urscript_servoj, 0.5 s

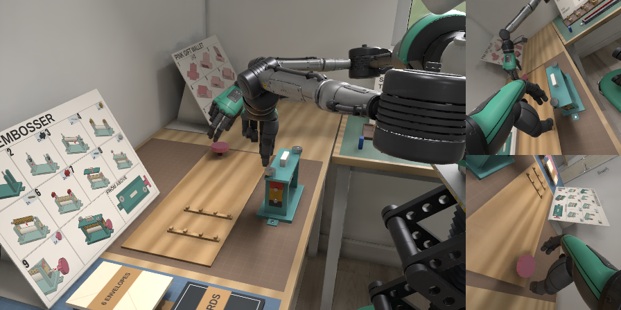R joints 58 64 -48 91 89 -51 -62, 609 -315 823, 39 -15 -91, 37 93 0, 70, tips 15 4 124, 23 89 126, 6 89 126, -10 40 66, -21 39 60. L joints 116 43 -104 105 121 -52 -39, 469 25 911, 0 -1 -100, 0 100 -1, 37, tips 15 -20 124, 24 -72 125, 6 -72 125, -10 -40 66, -21 -39 60. Torso joints 181. Base. Camera 459 859 1295, 9 -90 -42, -99 -10 1
servoj([1.0145, 1.1176, -0.8368, 1.5923, 1.5574, -0.8861, -1.0834]) # right
rq_move(70) # right
set_thumb([0.015, 0.004, 0.124]) # right
set_index([0.023, 0.089, 0.126]) # right
set_middle([0.006, 0.089, 0.126]) # right
set_ring([-0.010, 0.040, 0.066]) # right
set_little([-0.021, 0.039, 0.060]) # right
servoj([2.0189, 0.7530, -1.8168, 1.8369, 2.1091, -0.9014, -0.6754]) # left
rq_move(158) # left
set_thumb([0.015, -0.020, 0.124]) # left
set_index([0.024, -0.072, 0.125]) # left
set_middle([0.006, -0.072, 0.125]) # left
set_ring([-0.010, -0.040, 0.066]) # left
set_little([-0.021, -0.039, 0.060]) # left
set_torso([0.181])
set_base([0.000, 0.000, 0.0000])

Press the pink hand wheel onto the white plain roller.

servoj([0.9520, 1.0908, -0.8481, 1.5495, 1.5541, -0.8180, -1.1374]) # right
rq_move(69) # right
servoj([2.0196, 0.7514, -1.8170, 1.8366, 2.1086, -0.9037, -0.6761]) # left
set_thumb([0.015, -0.021, 0.124]) # left
set_index([0.024, -0.073, 0.125]) # left
set_little([-0.021, -0.039, 0.059]) # left
set_base([0.000, 0.000, 0.0001])
